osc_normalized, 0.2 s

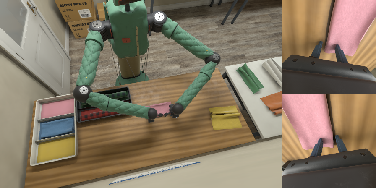R 730 19 18, -19 0 -98, 98 -1 -19, 42. L 739 223 18, -18 0 -98, -98 2 18, 42. Base. Camera 1075 -143 1272, -42 11 -90, 23 97 1

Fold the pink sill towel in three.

[-0.008, -0.001, 0.002, 0.002, 0.060, 0.000, 0.44, -0.010, 0.000, -0.001, 0.000, 0.063, 0.003, 0.38, 0.000, 0.000, 0.000]
